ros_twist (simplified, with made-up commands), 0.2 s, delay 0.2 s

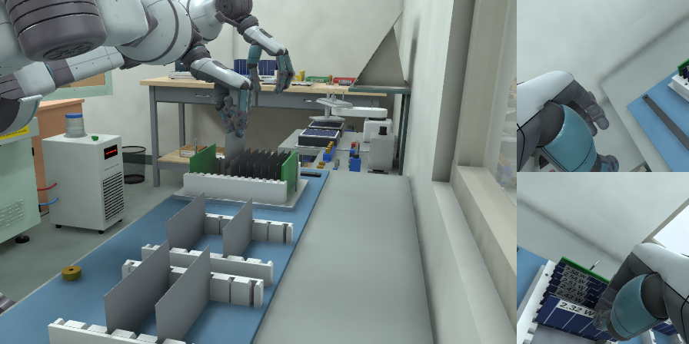R 745 96 153, 10 -13 -99, 92 -37 15, 0, tips 22 50 153, 25 66 155, 9 56 79. L 799 390 225, -1 0 -100, -97 26 1, 41, tips 22 -27 153, 30 -89 155, 6 -88 155. Base. Camera 885 -949 351, -8 96 -27, 100 9 2

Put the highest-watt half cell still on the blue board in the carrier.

right_twist: {linear: {x: -0.002, y: 0.002, z: -0.037}, angular: {x: 0.02, y: -0.03, z: -0.02}}
right_gripper: {position: 0.001}
right_thumb: {thumb_x: 0.000, thumb_y: 0.000, thumb_z: 0.000}
right_index: {index_x: 0.000, index_y: 0.000, index_z: 0.000}
right_middle: {middle_x: 0.000, middle_y: 0.000, middle_z: 0.000}
left_twist: {linear: {x: 0.000, y: 0.000, z: 0.000}, angular: {x: 0.00, y: 0.00, z: 0.00}}
left_gripper: {position: 0.041}
left_thumb: {thumb_x: 0.000, thumb_y: 0.000, thumb_z: 0.000}
left_index: {index_x: 0.000, index_y: 0.000, index_z: 0.000}
left_middle: {middle_x: 0.000, middle_y: 0.000, middle_z: 0.000}
cmd_vel: {linear: {x: 0.000, y: 0.000}, angular: {z: 0.00}}
